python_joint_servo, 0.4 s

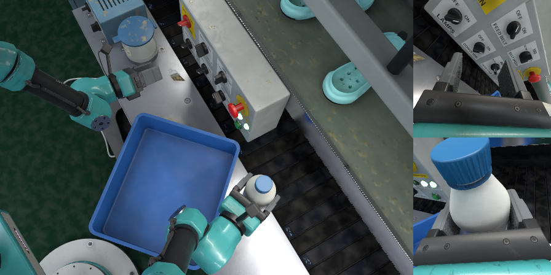R joints -5 38 116 -1 -49 160, 727 -208 225, 96 18 -21, 18 -98 0, 71. L joints -1 41 118 -7 -59 -153, 720 232 206, 98 -17 -12, -4 -71 70, 59. Camera 510 -289 1117, 21 28 -94, 78 -62 -1
right.servo_j([-0.089, 0.670, 2.020, -0.014, -0.859, 2.793])
right.gripper.move(0.071)
left.servo_j([-0.023, 0.710, 2.064, -0.116, -1.035, -2.663])
left.gripper.move(0.059)

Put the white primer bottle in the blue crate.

right.servo_j([-0.158, 0.643, 2.084, -0.024, -0.872, 2.794])
right.gripper.move(0.061)
